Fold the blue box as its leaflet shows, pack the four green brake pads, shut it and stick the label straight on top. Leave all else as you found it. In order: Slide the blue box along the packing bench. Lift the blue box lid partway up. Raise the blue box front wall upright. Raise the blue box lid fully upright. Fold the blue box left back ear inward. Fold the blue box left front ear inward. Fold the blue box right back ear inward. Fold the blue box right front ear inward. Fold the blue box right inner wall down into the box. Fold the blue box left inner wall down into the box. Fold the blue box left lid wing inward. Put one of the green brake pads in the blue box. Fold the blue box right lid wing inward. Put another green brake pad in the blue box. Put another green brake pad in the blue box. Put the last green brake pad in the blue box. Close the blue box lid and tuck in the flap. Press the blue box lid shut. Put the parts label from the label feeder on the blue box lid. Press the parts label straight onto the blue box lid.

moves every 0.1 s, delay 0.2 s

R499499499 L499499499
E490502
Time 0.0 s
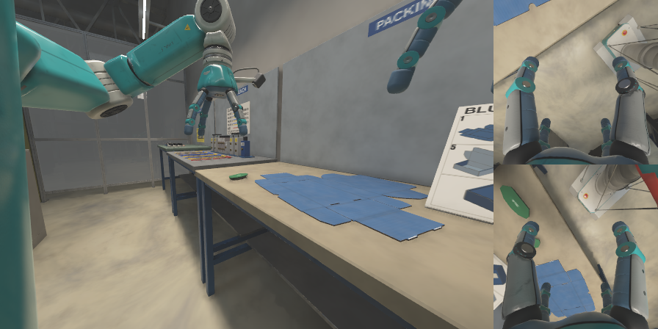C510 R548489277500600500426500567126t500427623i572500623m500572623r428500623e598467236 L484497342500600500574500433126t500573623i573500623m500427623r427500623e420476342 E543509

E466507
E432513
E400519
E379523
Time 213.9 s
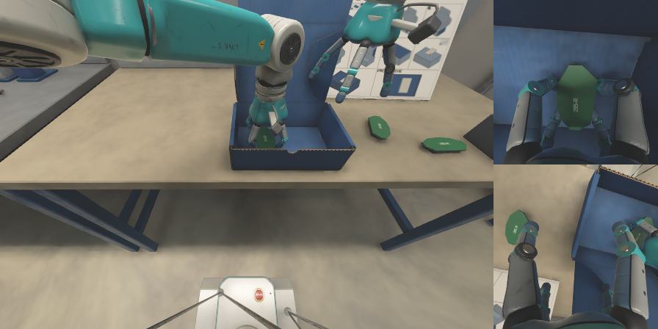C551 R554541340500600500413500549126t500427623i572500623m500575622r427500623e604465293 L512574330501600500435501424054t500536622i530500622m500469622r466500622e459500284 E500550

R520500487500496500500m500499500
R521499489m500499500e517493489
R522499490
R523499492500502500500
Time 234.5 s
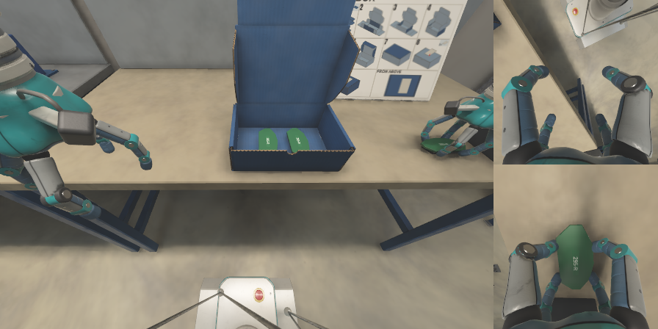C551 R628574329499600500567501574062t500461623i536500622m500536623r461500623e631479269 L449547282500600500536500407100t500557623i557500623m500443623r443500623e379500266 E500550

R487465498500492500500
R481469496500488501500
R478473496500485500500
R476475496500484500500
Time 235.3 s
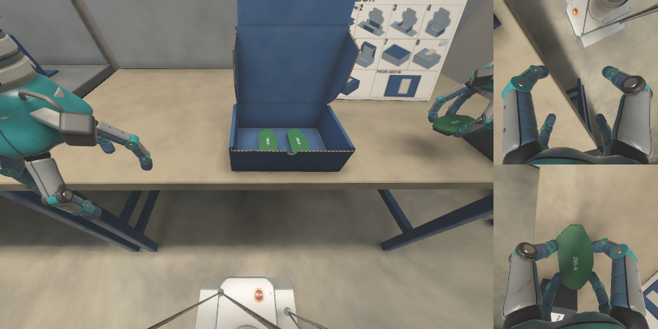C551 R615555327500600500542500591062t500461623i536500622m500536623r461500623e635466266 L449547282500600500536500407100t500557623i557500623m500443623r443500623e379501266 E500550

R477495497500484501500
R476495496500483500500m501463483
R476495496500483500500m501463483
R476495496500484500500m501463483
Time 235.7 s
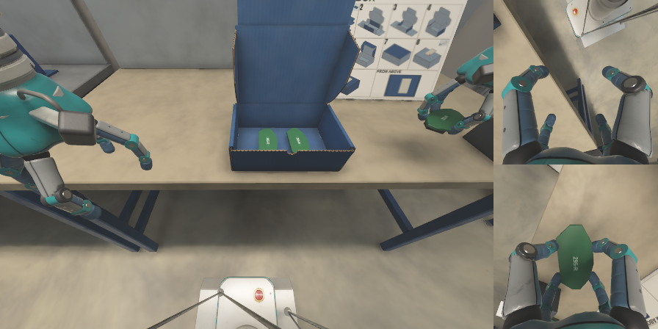C551 R604552325499600500518500598062t500461623i536500622m500536623r461500623e634464268 L449547281501600500536500407100t500557623i557500623m500443623r443500623e379501266 E500550

R477496496500484500500m502463483
R476496496500484500500m502463483
R475495496500484500500m502463483
R474496497500484500500m502463483
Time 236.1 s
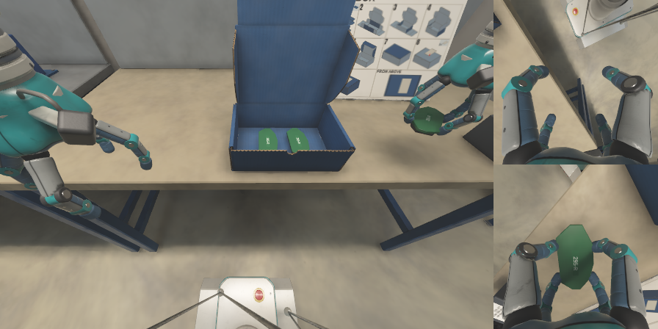C551 R594551324500600500492500600062t500461623i536500622m500536623r461500623e631464271 L449547282500600500536500407100t500557623i557500623m500443623r443500623e379500266 E500550

R472497496500484500500m502463483
R471497496500484500500m502463483e488499513
R471496496500484500500m502463483
R471496495500483500500m502463483
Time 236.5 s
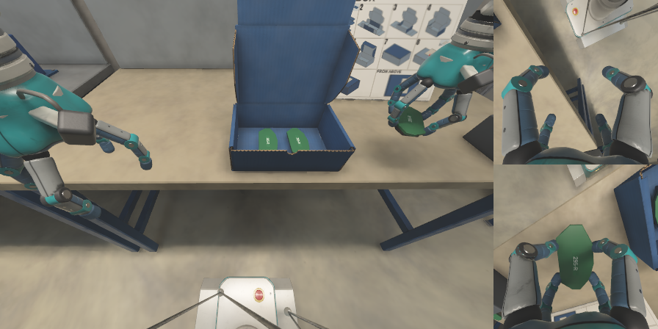C551 R582551322500600500468500595062t500461622i536500622m500536623r461500623e628465275 L449547282500600500536500407100t500557623i557500623m500443623r443500623e379500266 E500550

R471496495500483500500m502463483
R471496496500485500500m502463483
R469497497500489500500m502463483
R467498497500492500500m503463483
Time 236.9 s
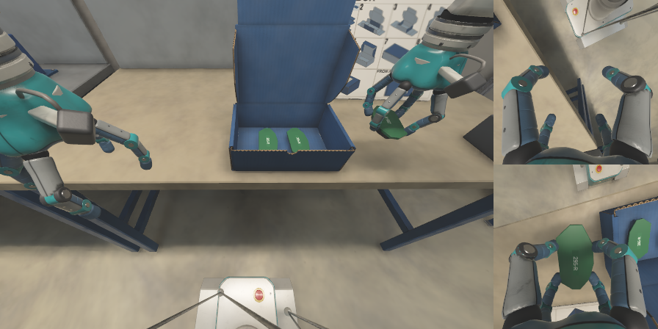C551 R570550320500600500445500583062t500461622i536500622m500536623r461500623e622465281 L449547282500600500536500407100t500557623i557500623m500443623r443500623e379500266 E500550

R466498498500495500500m503463483
R464497499500496501500m503463483e476501516
R464497500500496501500m503463483
R464497500500497500500m503463483
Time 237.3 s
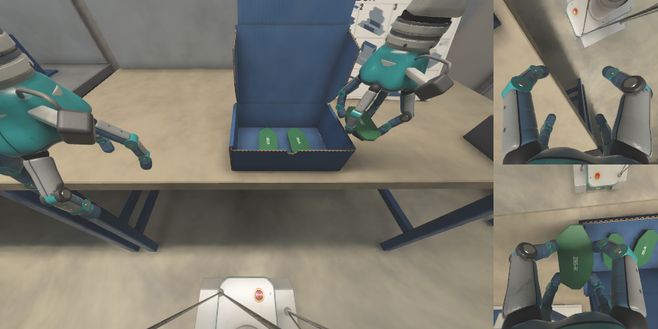C551 R555550319500600500434500575062t500461622i536500622m500536623r461500623e613468287 L449547282500600500536500407100t500557623i557500623m500443623r443500623e379500266 E500550

R464497503500498500500m503463483
R465498507m503463483
R465498509m503463483
R466499510501500500500m503463483
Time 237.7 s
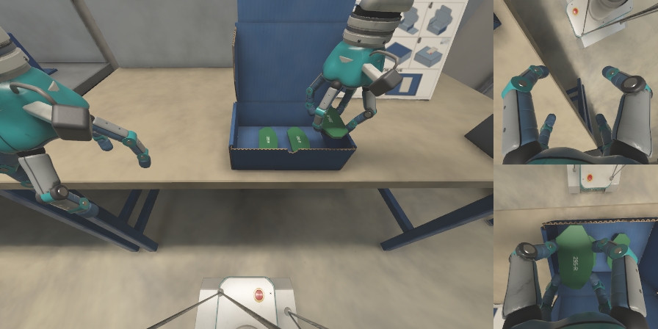C551 R539549320500600499431500572062t500461622i536500622m500536623r461500623e601468293 L449546282500600500536500407100t500557623i557500623m500443623r443500623e379500266 E500550

R468503511m503463483
R471508512m503463483
R474513512m503463483
R478516511m504463484
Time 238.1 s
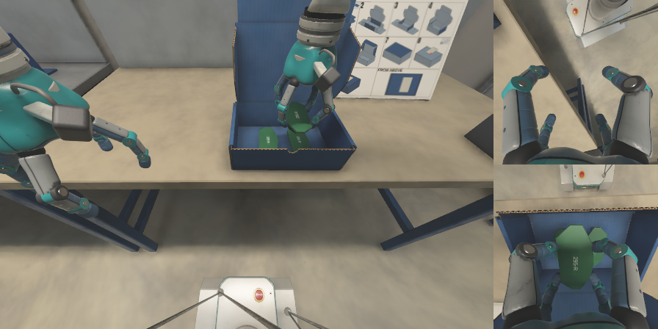C551 R524550325500600500431500572062t500461622i536500622m500536623r461500623e587472298 L449546282500600500536500407100t500557623i557500623m500443623r443500623e379500266 E500550

R485523507m504463483r537499485e477515499
R493527503m504463483r537499485
R498517500m504463483r537499485
R500504499m504464483
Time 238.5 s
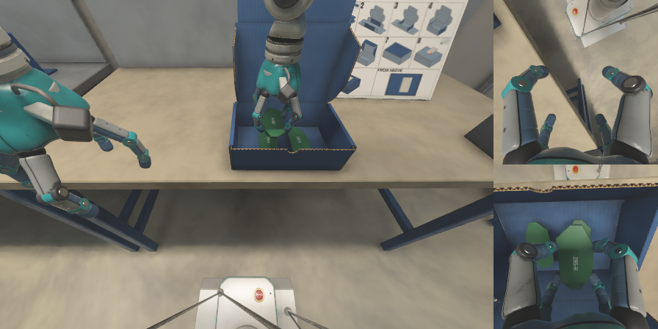C551 R514560329500600500431500572062t500461622i536500622m500536623r461500623e574479298 L449546281500600500536500407100t500557623i557500623m500443623r443500623e379500266 E500550

R501498500m504464483
Rm504464483
Rm504464483
R500502499m504464483
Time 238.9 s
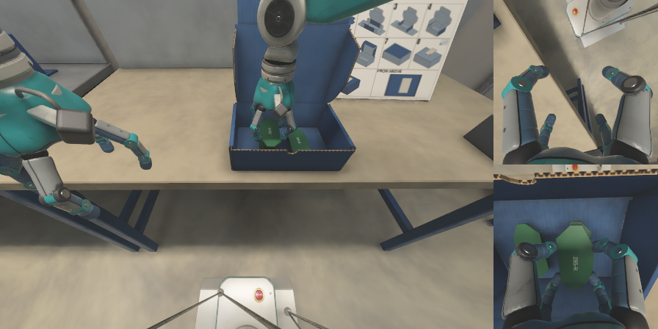C551 R514565330500600500430500572062t500461622i536500622m500536623r461500623e572483297 L449546281501600500536500407100t500557623i557500623m500443623r443500623e379500266 E500550

R499507500m504464483r536499485
R499508500m504464483
R499507500m504464483
R500504499m504464483
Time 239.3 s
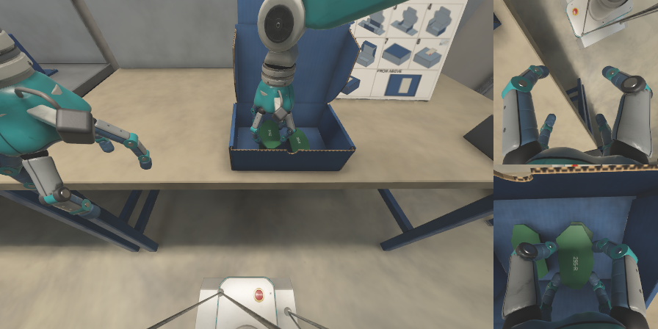C551 R514567330500600500430500572062t500461622i536500622m500536623r461500623e572484297 L449546281501600500536500407100t500557623i557500623m500443623r443500623e379500266 E500550

Rm504464483
Rm504464483
Rm504464483
R500500499t500520494i470500489m502471489r528500490
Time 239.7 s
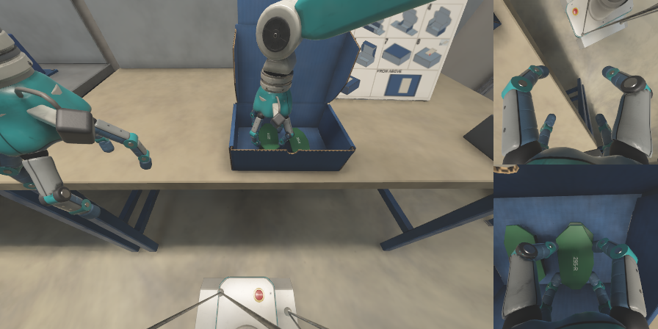C551 R514570330500600500430500572062t500461622i536500622m500536623r461500623e571486297 L449546282501600500536500407100t500557623i557500623m500443623r443500623e379500266 E500550

Rt500507499i489500498m501490498r510500498
Rt500499500i501500500m500501500r499500500
Rt500494501i505500501m500506501r494500501
Rt500494500i506500500m500506500r494500500
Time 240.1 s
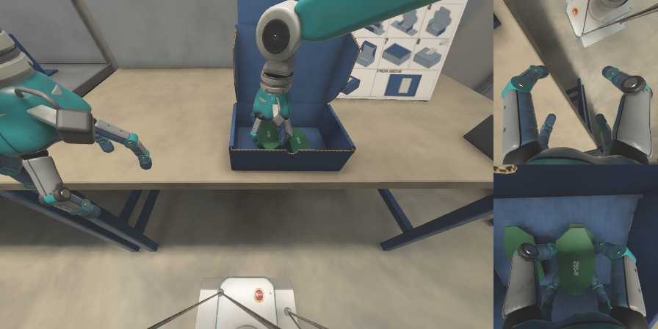C551 R514570330500600500431500572056t500464622i534500622m500533622r464500622e571486297 L449546282500600500536500407100t500557623i557500623m500443623r443500623e379500266 E500550

Rt500495500i506500500m500506500r494500500
Rt500488500i516500500m500517500r487500500
Rt500488500i518500500m500520500r486500500
Rt500492500i512500500m500513500r491500500
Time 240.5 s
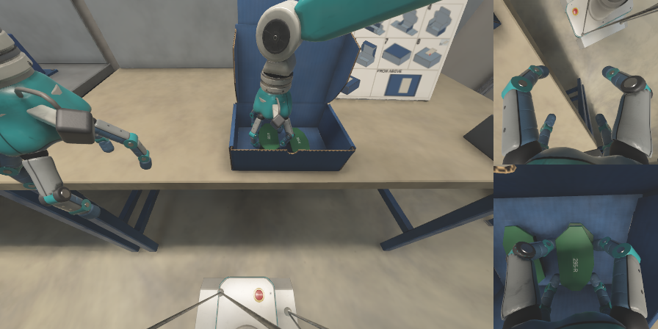C551 R514570330500600500431500572071t500456623i541500623m500540623r457500623e571486297 L449546282501600500536500407100t500557623i557500623m500443623r443500623e379500266 E500550

Ri504500500m500504500
Rm500499500
hold
hold
hold
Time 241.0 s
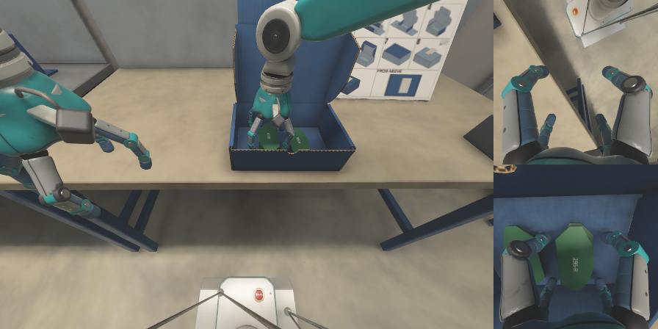C551 R514570330500600500431500572096t500446623i554500623m500555623r446500623e571486297 L449546282501600500536500407100t500557623i557500623m500443623r443500623e379500266 E500550

R500481499 L499489501500498500500
R500465499 L498480502500496500500
R502462496e511474505 L497476503500496500500e497483508
R505466490 L497477503500496500500e496477510
R511471484 L497477503500496500500
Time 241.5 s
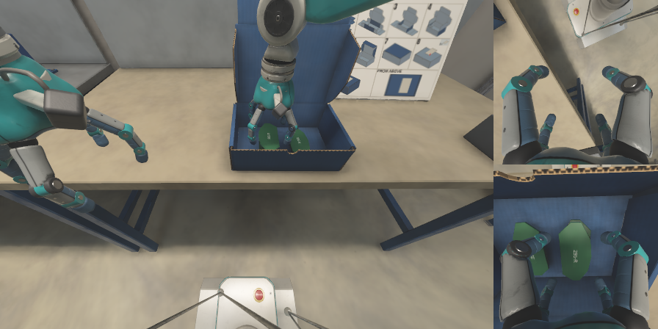C551 R514563330500600500431500572095t500446623i554500623m500555623r446500623e573482298 L449542282501600500538500408100t500557623i557500623m500443623r443500623e379498267 E500550

R517477479 L498477503500496500500
R523483477 L498476503500496500500
R528489478 L498477503500496500500e498479505
R531492480 L497477503500496501500e497473506
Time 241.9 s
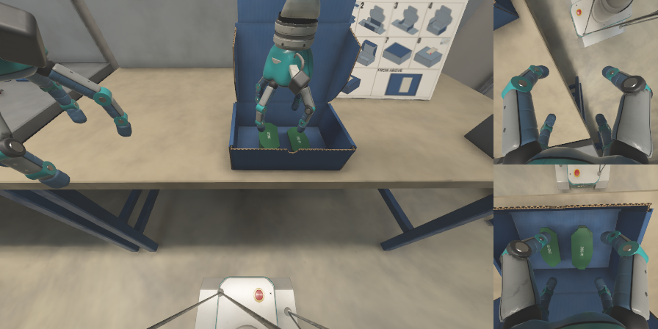C551 R518550324500600500431500572095t500446623i554500623m500555623r446500623e582472298 L448532284501600500544500410100t500557623i557500623m500443623r443500623e377490270 E500550

R533493482499501500500 L497477504500495500500
R535493484499502500500 L497477505500495500500
R536492487500502500500 L496477505500495500500
R536493488500502500500 L496477505500495500500
